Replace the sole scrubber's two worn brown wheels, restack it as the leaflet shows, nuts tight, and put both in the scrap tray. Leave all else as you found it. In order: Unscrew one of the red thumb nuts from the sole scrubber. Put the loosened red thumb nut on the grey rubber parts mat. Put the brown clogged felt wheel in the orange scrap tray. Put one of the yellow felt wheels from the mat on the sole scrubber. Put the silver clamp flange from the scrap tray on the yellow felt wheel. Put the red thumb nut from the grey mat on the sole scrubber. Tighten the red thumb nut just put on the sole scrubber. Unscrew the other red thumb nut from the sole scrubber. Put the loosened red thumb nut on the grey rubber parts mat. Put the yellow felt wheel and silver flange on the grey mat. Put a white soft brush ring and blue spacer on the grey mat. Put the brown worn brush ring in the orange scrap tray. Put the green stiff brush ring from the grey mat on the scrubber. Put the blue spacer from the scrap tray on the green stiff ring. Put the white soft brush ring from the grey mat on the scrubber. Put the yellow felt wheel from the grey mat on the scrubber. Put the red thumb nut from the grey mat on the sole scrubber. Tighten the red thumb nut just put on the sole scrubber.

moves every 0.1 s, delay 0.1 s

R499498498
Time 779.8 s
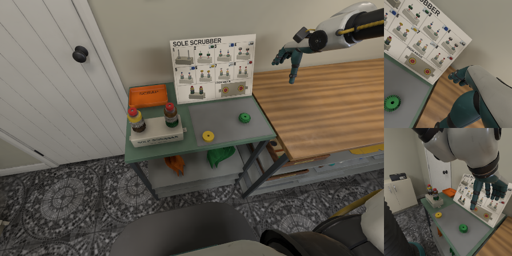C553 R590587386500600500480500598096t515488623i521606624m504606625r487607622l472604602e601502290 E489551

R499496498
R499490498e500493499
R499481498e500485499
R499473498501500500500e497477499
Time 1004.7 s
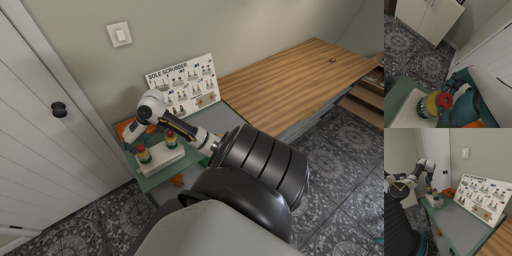C552 R452642339500600500416500446027t515524624i524567625m506567625r490540566l479539560e535620318 E443552

Rt500505499i500498499m500499499
Rt501516496i499495498m500496497r500500498l500500498
Rt502525493i498491497m500492496r500500497l501500497
Rt502525492i498489497m499489496r500500497
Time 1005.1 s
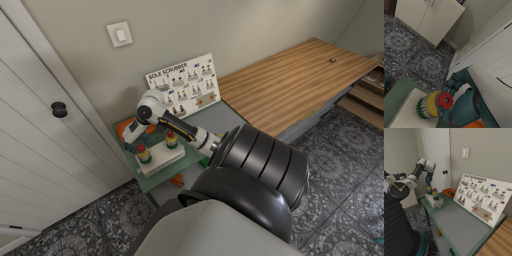C552 R452643339500600500416500446025t515526624i524565625m506566624r490540565l478539559e535620318 E443552

R499499499500501500500r500500497l501501497
R499499499500504500500i498488496r500500497
R498499499500511500500m500489496r500500497l500500498
R498499500500517500500r500500497l500500498
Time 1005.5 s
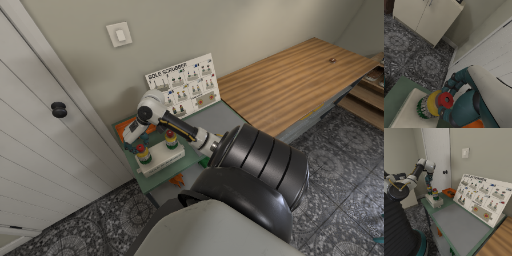C552 R452643339500600500414500449023t514527624i523565625m505565625r490540561l479540555e536620317 E443552

R498499500500520500500
R499499501500521500500t505524493r500501497l500501498
R498499501500522500500
R498499501501521500500t508524493l500501498
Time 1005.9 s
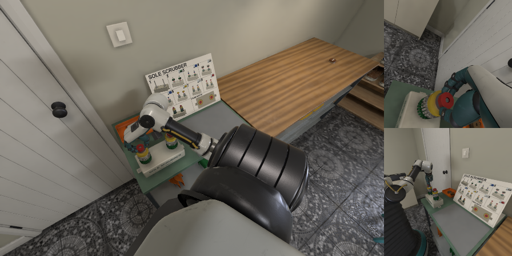C552 R452643339500600499404500474023t512527624i524564625m506566625r490541558l479541553e539622314 E443552

R498499501501517500500m500488495r499501499
R499499501501512500500
R499499501500509500500t510525492m499488495r500502499
R499499501500508500500
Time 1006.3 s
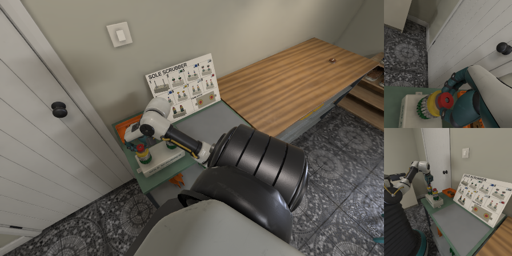C552 R451643339500600500400500494024t511526624i524564625m507566625r490542557l478541551e539625308 E443552

R499499500500508499500
R499499500500508499500t511525492
R499499499500508500500
R499499499501508500500
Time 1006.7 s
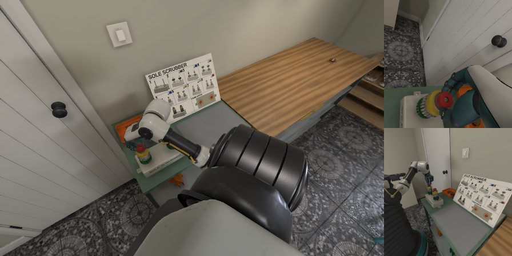C552 R451643339500600499400500504023t511527624i524565625m506565624r490543556l478541551e538626304 E443552

R499499499501508500500t512525492i498488496m500490496
R499499499500507500500
R499499499500507500500
R499499499500509500500t512525491
